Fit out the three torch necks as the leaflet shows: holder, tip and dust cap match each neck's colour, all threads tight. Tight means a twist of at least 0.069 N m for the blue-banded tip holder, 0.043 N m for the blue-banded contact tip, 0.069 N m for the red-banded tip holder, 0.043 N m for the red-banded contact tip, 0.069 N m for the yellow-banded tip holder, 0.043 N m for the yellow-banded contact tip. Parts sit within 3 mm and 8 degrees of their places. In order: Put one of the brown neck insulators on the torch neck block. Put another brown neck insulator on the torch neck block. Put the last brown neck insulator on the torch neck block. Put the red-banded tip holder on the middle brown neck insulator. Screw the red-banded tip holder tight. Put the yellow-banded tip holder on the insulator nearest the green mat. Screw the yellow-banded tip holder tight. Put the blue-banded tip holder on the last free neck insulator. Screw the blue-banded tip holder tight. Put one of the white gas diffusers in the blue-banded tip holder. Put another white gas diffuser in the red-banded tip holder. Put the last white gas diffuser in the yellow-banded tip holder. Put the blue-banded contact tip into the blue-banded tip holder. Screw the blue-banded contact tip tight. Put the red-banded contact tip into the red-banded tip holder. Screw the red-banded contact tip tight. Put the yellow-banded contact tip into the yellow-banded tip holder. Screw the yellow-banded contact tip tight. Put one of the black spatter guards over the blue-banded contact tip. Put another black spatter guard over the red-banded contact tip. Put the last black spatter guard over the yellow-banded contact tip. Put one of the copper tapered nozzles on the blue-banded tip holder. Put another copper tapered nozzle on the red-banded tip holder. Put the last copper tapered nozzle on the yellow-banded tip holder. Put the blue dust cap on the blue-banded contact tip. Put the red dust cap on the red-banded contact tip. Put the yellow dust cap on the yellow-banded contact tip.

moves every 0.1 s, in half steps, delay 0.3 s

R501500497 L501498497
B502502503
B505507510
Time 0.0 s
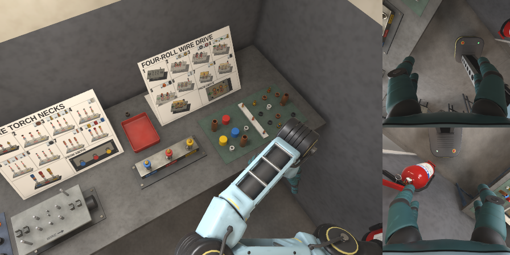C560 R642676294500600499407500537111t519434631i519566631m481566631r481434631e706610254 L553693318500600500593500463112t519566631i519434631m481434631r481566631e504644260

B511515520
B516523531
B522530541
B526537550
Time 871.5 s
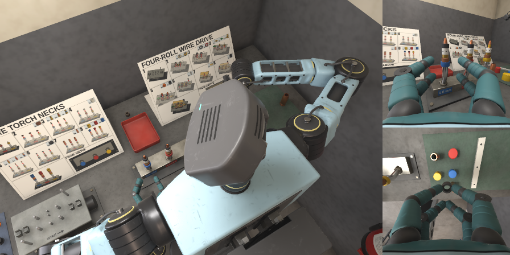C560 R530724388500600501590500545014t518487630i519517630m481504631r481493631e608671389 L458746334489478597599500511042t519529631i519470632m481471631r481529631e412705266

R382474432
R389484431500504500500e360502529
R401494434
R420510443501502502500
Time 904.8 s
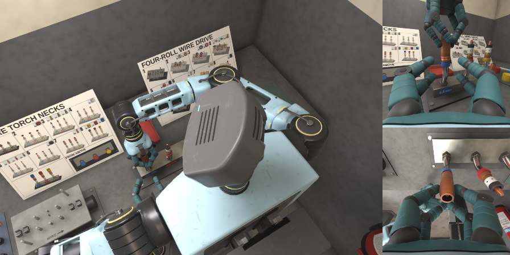C560 R457731347513597478587500549019t519484630i519519630m481507630r481497631e523674383 L458746334490478597599500511042t519529631i519470632m481471631r481529631e412705266

Rt500525487i500461476m500464472r500536470
hold
R504502498
hold
R504504498
hold
R504504498
R504506498
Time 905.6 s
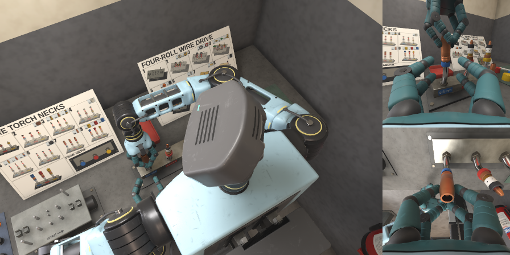C560 R457732347512597478587500549019t518484630i519519630m481507630r481497631e523674383 L458746334490478597599500511042t519529631i519470632m481471631r481529631e412705266

hold
R504508498
hold
R504508500
hold
R503510501
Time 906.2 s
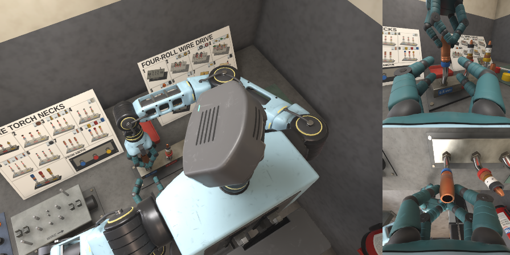C560 R457732347512597478587500549019t518484630i519519630m481507630r481497631e523674383 L458746334490478597599500511042t519529631i519470632m481471631r481529631e412705266

hold
R502512499
R504512498
R504512500
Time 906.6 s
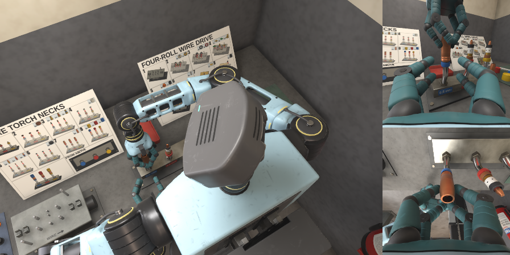C560 R457732347512597478587500549019t518484630i519519630m481507630r481497631e524674383 L458746334490478597599500511042t519529631i519470632m481471631r481529631e412705266

R503510501
R503510501
hold
R503512501
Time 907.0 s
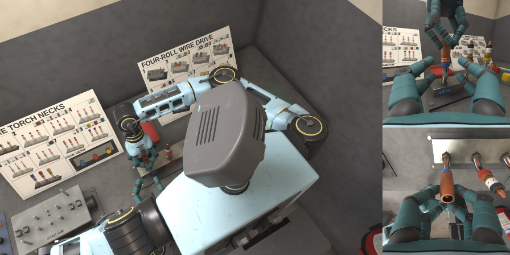C560 R458733347512597478587500549019t518484630i519519630m481507630r481497631e524675383 L458746334490478597599500511042t519529631i519470632m481471631r481529631e412705266

hold
Rt501524488i499460475
hold
hold
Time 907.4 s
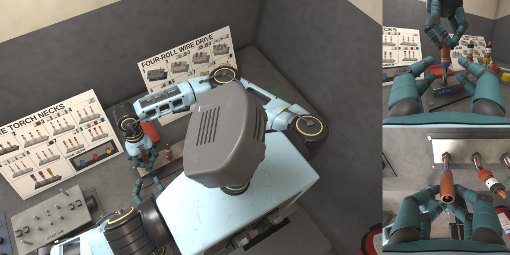C560 R457733347512597478587500549019t518484630i519519630m481507630r481497631e524675383 L458746334490478597599500511042t519529631i519470632m481471631r481529631e412705266

R503510501
R503506501
hold
R503504501
R503502501
R503500501
hold
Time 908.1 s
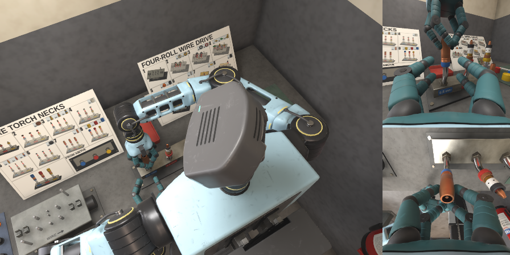C560 R458733347512597478587500549019t519484630i519519630m481507630r481497631e524675383 L458746334490478597599500511042t519529631i519470632m481471631r481529631e412705266

R503500501
hold
hold
hold
R503500501
R503498501
R503496501
R503494501
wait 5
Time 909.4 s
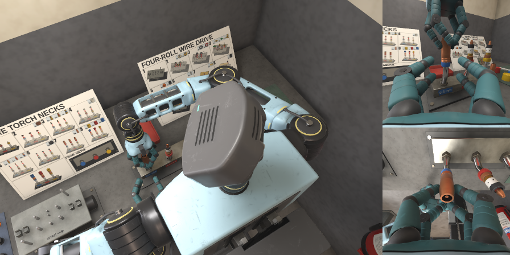C560 R458732347513597477587500549019t519484630i519519630m481507630r481497631e524675383 L458746334490478597599500511042t519529631i519470632m481471631r481529631e412705266

R504498498
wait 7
Rt500518493i500470485m500473483r500528481
Rt500505498i500491497m500491496r500509496
Rt500499500i500501500m500501500r500499500
Rt500497500i500503500m500503500r500497500
Rt500495500i500505500m500506500r500494500
Rt500485500i500515500m500519500r500477500
Rt500487500i500513500
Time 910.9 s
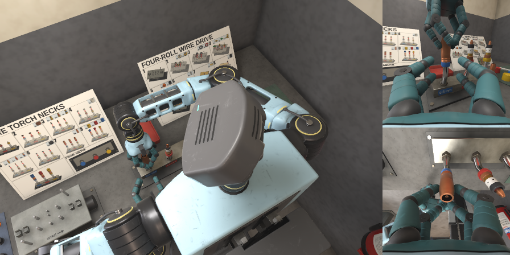C560 R458732347512597477587500549024t519481631i519521630m481509631r481495631e524675383 L458746334490478597599500511042t519529631i519470632m481471631r481529631e412705266

Rt500494500i500507500m500515500
Rt500501500i500498500r500491499
hold
hold
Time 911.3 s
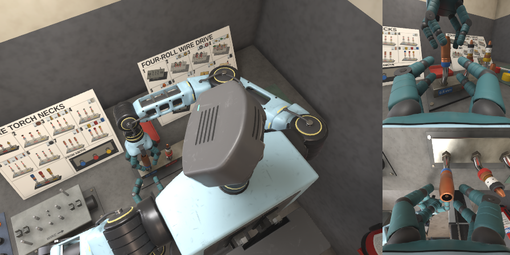C560 R458732347512597478587500549048t519468631i519533630m481526631r481475632e524675383 L458746334490478597599500511042t519529631i519470632m481471631r481529631e412705266

hold
R503492501
R503480501
R503462501
R506448499
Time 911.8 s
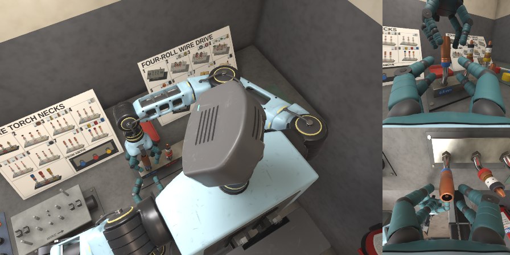C560 R458732347512597478587500549042t519471631i519529631m481529631r481471631e524674383 L458746334490478597599500511042t519529631i519470632m481471631r481529631e412705265

R520436506
R539432514
R570446526
R599468535
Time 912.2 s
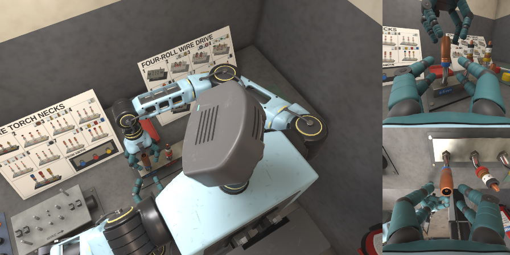C560 R458725347512597478587500549042t519471631i519529631m481529631r481471631e524671384 L458746334490478597599500511042t519529631i519470632m481471631r481529631e412705266

R619486542
R627496545
R628500542
R627500540
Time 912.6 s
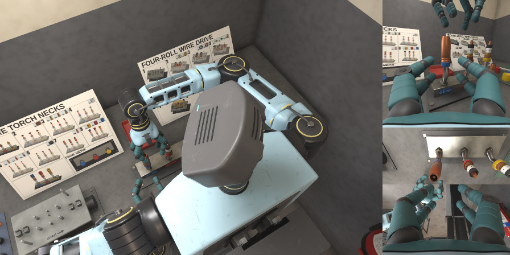C560 R468719351511597478587501549042t519471631i519529631m481529631r481471631e536669393 L458746334490478597599500511042t519529631i519470632m481471631r481529631e412705266

R627498540
R627496540
R627500540
R627508540
